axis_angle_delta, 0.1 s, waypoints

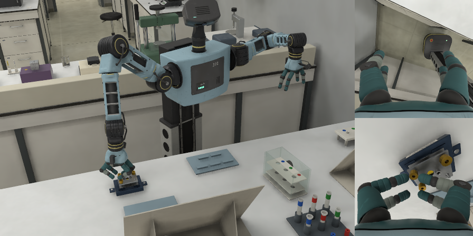R 213 -552 52, 8 -10 -99, 75 66 -1, 14, tips 19 -15 110, 19 15 109, -19 15 109, -19 -15 109. L 279 402 211, 0 0 -100, 0 -100 0, 112, tips 19 66 131, 19 -66 131, -19 -66 131, -19 66 131. Base. Camera 1361 -1053 988, -72 50 -48, 59 81 -4

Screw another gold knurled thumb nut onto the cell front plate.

right position: 0.7 1.1 0.0; rotation: 0.00 0.00 1.00 40.0; gripper: 1.5; index: 0.0 0.0 0.0; middle: 0.0 -0.1 0.0; ring: 0.0 0.0 0.0
left position: 0.0 0.0 0.0; rotation: 0.68 -0.71 0.19 0.1
base: 0.0 0.0 0.0
